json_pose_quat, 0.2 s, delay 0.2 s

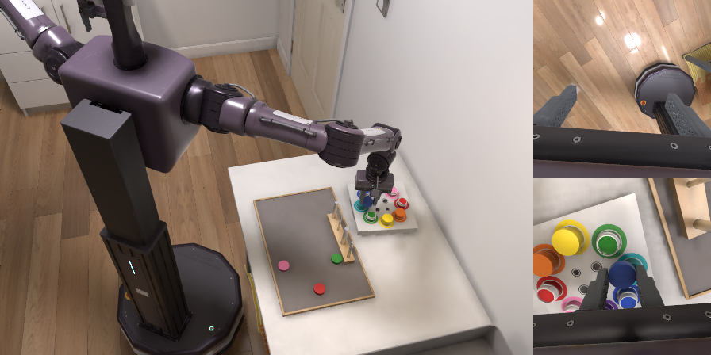R 297 -614 76, -1 0 -100, -27 96 0, 33. L 437 421 342, 0 0 -100, 0 -100 0, 110. Base. Camera -688 -643 1302, 59 23 -77, 38 -92 2
{"right": {"position": [0.297, -0.614, 0.076], "rotation": [0.003, 0.137, -0.991, -0.002], "gripper": 0.033}, "left": {"position": [0.437, 0.421, 0.342], "rotation": [0.000, -1.000, 0.000, 0.001], "gripper": 0.110}, "base": [0.000, 0.000, 0.000]}

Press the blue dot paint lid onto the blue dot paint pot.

{"right": {"position": [0.352, -0.596, 0.070], "rotation": [0.001, 0.122, -0.992, 0.000], "gripper": 0.024}, "left": {"rotation": [0.000, -1.000, 0.000, 0.000]}}
